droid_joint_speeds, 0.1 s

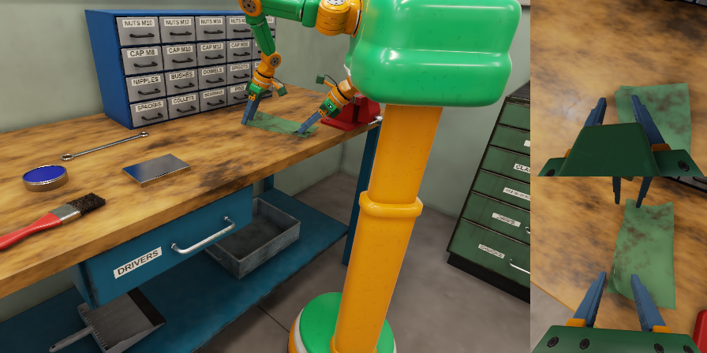R joints 42 -6 -99 94 -162 57 39, 232 205 907, 21 62 -76, 95 -33 0, 42. L joints -61 118 9 108 58 -43 127, 308 395 906, 13 31 -94, 91 -41 -1, 42. Torso joints 899. Camera -830 361 1293, 88 -3 -48, -1 -100 4

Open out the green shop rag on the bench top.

[0.27, 0.02, 0.21, 0.62, 0.26, 0.58, 0.04, 0.48, 1.17, 0.02, -0.69, 0.42, 0.45, -0.18, -0.37, 0.47, -0.059]
